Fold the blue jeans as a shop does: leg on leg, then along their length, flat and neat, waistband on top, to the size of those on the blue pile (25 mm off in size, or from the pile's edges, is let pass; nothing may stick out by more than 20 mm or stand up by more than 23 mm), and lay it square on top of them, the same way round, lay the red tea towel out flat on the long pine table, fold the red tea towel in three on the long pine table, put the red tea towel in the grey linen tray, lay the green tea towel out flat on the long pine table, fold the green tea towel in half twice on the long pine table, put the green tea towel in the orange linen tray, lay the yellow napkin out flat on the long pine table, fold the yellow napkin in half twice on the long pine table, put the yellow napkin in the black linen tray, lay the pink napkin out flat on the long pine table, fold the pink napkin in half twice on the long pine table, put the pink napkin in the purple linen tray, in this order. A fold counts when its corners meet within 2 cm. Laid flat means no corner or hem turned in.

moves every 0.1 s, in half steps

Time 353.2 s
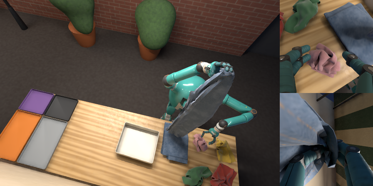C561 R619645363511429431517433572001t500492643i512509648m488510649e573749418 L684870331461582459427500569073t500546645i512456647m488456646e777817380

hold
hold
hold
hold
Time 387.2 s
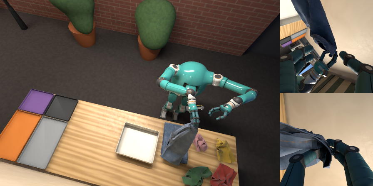C561 R614757333504516401496401484001t500489644i512507647m488509648e568785437 L662775355415518450531441426059t500539645i512462647m488463647e774791418

L465514500542492521500e478486487
L467512498540492519500e479486489
L469512499537492518500e479486491
L472504503533492519500e482484494
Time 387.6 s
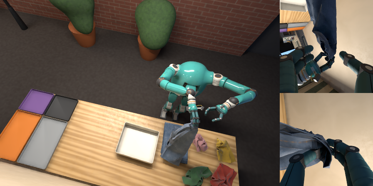C561 R614757333504517401496401483001t500489644i512507647m488509648e568785437 L655777355415520450543470415059t500539645i512462647m488463647e769788416

L474510502531494517500e482486492
L476510502528494514500e482488492
L478502501526494512500e485486495
L480504503523494511500e485486497
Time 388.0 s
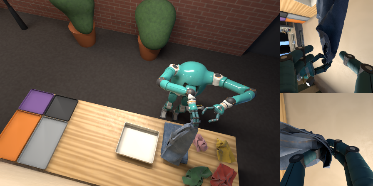C561 R614758333504517401496402483001t500489644i512507647m488509648e568785437 L650779355415521451549493413059t500539645i512462647m488463647e766785414

L484510502521494509500e486492495
L486500503516496508500e490490500
L488508501516496506500e491492498
L490502500512496505500
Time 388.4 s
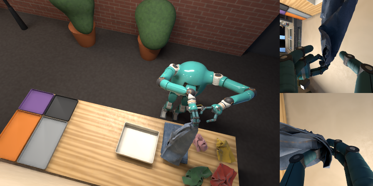C561 R615758333504517401496402483001t500489644i512507647m488509648e568785438 L647780355416522451552507415059t500539645i512462647m488463647e763782414

L494506499509498504500
L497494503505500503500
L499498504502500501500
hold
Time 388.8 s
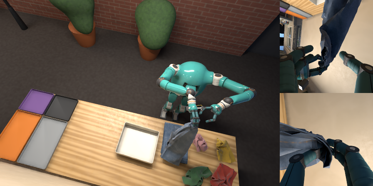C561 R614758333504517401496402483001t500489644i512507647m488509648e567785437 L646780355416522451552511415059t500539645i512462647m488463647e762782413

L500502500
hold
hold
hold
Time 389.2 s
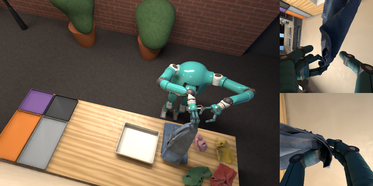C561 R614758333504517402496402483001t500489644i512507647m488509648e567786437 L646780355416522451552511415059t500539645i512462647m488463647e762783413

hold
hold
hold
hold
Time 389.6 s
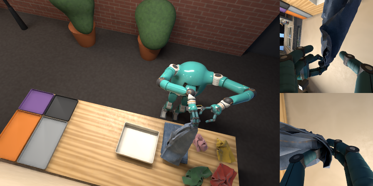C561 R614758333504517402496402483001t500489644i512507647m488509648e568785437 L646780355416522451552511415059t500539645i512462647m488463647e762783413

hold
hold
hold
hold
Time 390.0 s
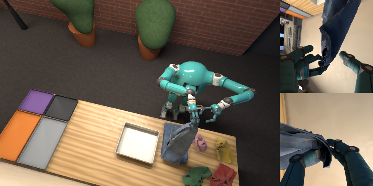C561 R614758333504517402496402483001t500489644i512507647m488509648e568785437 L646780355416522451552511415059t500539645i512462647m488463647e762783413

hold
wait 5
L493500498
L484502492
L474506486
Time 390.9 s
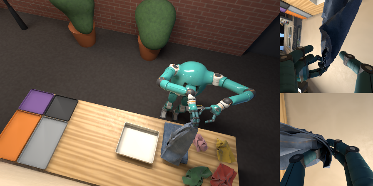C561 R614758333504517401496402483001t500489644i512507647m488509648e568785437 L643781354416523451552511415059t500539645i512462647m488463647e761782412

L467510483
L464510480
L464508478
L464508478
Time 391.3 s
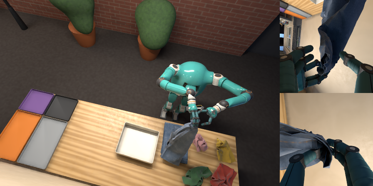C561 R614758333504517402496402483001t500489644i512507647m488509648e568785437 L636783349416523451552511415059t500539645i512462647m488463647e753783408

L464508480e464496486
L472506484
L479504491
L490504494
